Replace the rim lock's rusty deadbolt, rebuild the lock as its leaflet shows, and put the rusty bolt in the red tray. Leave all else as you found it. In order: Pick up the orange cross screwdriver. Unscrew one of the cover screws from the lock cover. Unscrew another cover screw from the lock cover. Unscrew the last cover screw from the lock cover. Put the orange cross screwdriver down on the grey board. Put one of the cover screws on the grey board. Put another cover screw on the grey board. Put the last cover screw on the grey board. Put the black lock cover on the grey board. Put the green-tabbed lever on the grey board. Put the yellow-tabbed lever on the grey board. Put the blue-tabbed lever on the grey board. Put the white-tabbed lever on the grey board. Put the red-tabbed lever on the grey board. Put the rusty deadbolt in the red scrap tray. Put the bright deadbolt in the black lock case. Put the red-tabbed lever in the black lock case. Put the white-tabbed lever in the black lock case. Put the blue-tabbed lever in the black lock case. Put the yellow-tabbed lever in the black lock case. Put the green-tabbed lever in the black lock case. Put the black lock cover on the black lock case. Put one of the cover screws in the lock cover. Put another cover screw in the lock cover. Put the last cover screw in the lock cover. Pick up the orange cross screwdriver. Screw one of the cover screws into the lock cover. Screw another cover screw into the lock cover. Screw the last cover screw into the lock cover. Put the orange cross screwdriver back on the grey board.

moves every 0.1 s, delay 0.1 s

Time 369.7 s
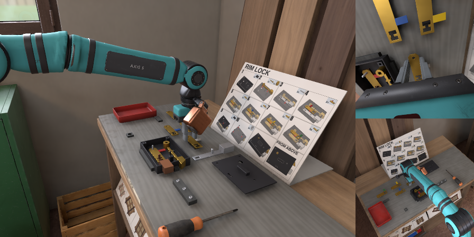C524 R510611454500600500590500543026

R500502500
R500501501
hold
R499500500501500500515
R499500500500500500510
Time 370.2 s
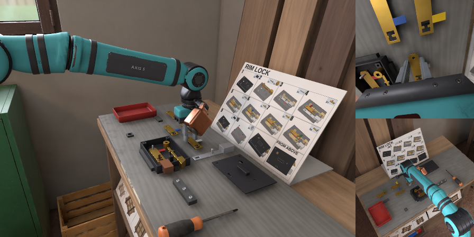C524 R510612454500600500590500543026

hold
hold
hold
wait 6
R499496499
R499492500
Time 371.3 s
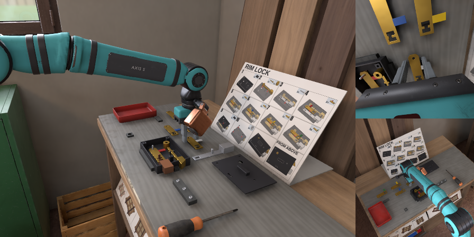C524 R510612454500600500590500543036

R498485499
R495481497
R487481489
R479484480501500500503
R470489472
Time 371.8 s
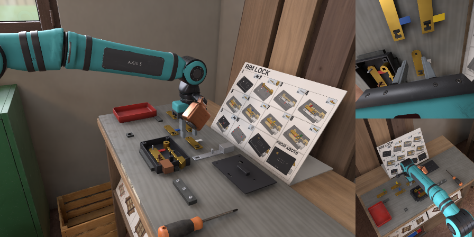C524 R508606452500600500590500543036

R465492468500500500497
R462494466
R461495466
R463496468500500500500
R466499470
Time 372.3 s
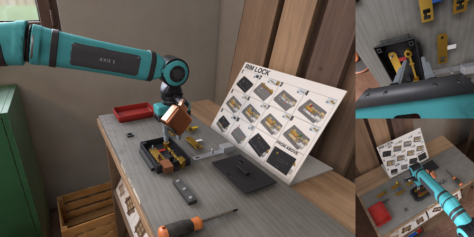C524 R493604438500600500590500543034

R472503475
R478507480500500500503
R486508487
R491506492499500500496
hold
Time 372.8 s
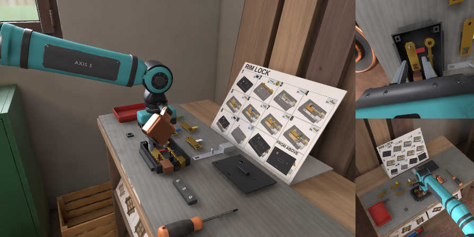C524 R483606429500600501590499543037

hold
R499499499
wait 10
R499500499
R499501499
R499503499
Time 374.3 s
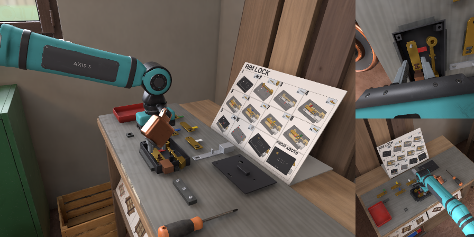C524 R482607428500600500590500543033

R499503500
R499504500
R499504500
R499504500
R499504500
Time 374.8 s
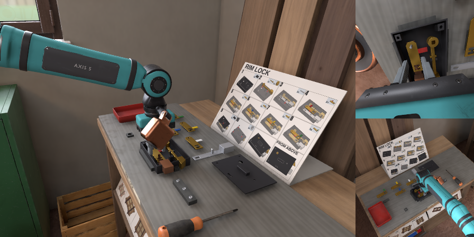C524 R482609428500600500590500543033

R499504500
R499504500
R499504499
R499504499
R499503499
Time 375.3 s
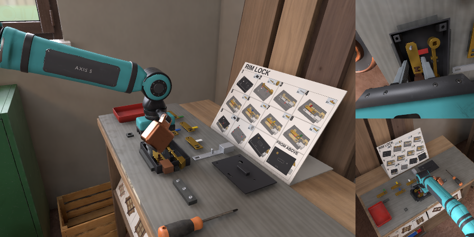C524 R482611428500600500590500543033

R499503500
hold
hold
hold
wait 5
R499499500500500500503
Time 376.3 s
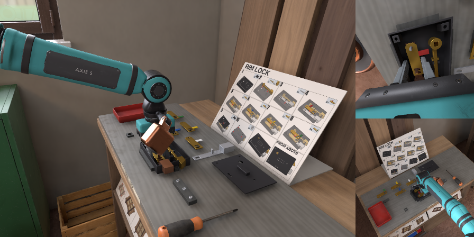C524 R482612428500600500590500543033

hold
R500499500500500500494
hold
hold
R499499499500500500494
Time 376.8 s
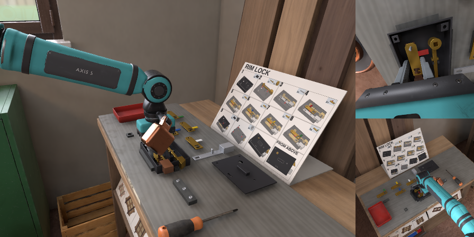C524 R482613428500600500590500543030

hold
R499499500500500500494
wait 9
R499498499
R500497499
R500496500
R500495500
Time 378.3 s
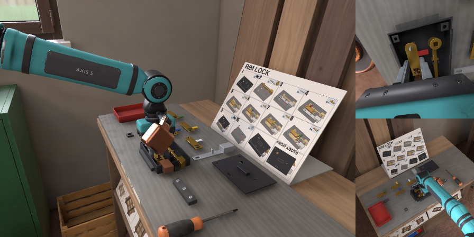C524 R482612428500600500590500543026

R499495500
R499495500
hold
hold
hold
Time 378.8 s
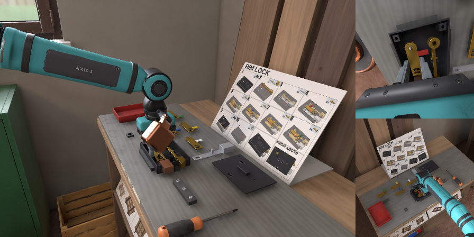C524 R482611428500600500590500543026

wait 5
R500497499
R500496499
R499494500
R499494500
R499494500
R499494500
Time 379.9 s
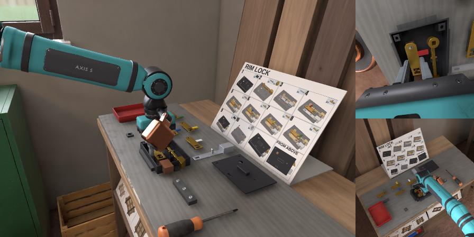C524 R482610428500600499590500543026

R499494500
R499494500
R500494500
R500494500
R500494500
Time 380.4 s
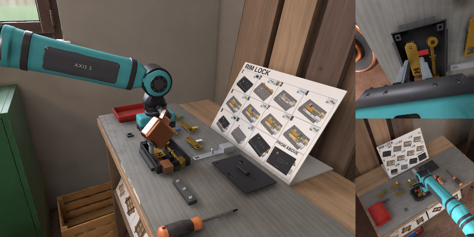C524 R482608428500600500590500543026

R499494499
R498493500
R498492502
R497490508
R496489515
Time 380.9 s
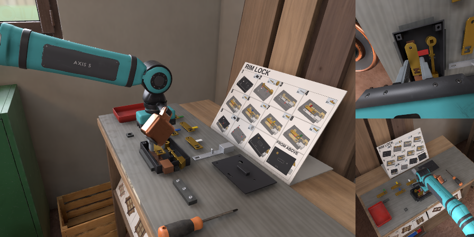C524 R482605428500600500590500543026

R492491526
R489494535
R487497542501500500500
R486499545
R486499546
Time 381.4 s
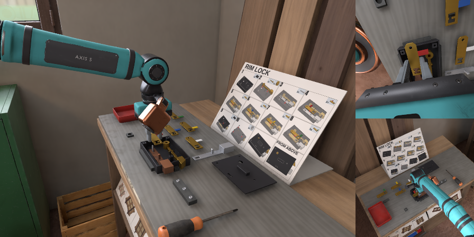C524 R479603440500600499590500543026

R486499546
R487503543
R489510537
R493517526
R496521516
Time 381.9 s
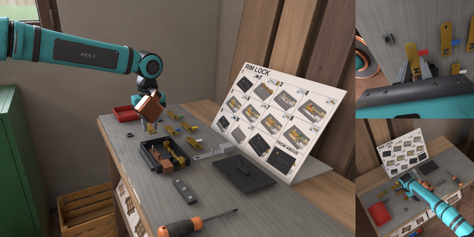C524 R473604459500600500590500543026

R497518508
R498512504
R498505502
hold
hold
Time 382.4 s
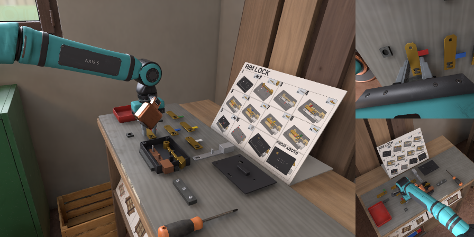C524 R472611464500600500590500543026

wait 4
R499499499
hold
hold
R500500499
R500501499
R500503500
R499504500
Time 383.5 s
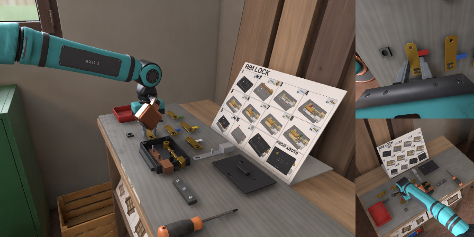C524 R472612464500600500590500543026

R499504500
R499503499
R499502499
R499501499500500500515
R499500500500500500510
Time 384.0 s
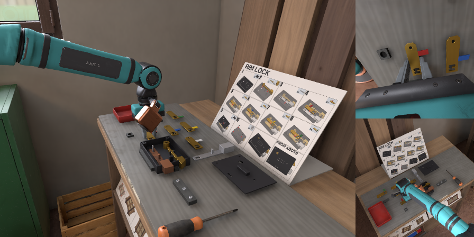C524 R472614464500600500590500543026

hold
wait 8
R499496499
R499492499
R500483499
R501477497
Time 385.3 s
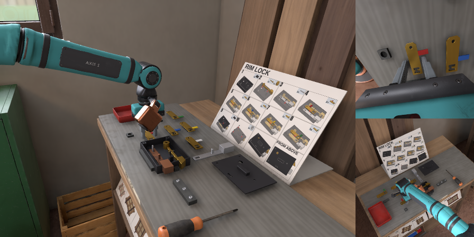C524 R472613465500600500590500543036

R504476487
R506481474
R510486461
R513491452
R515495449
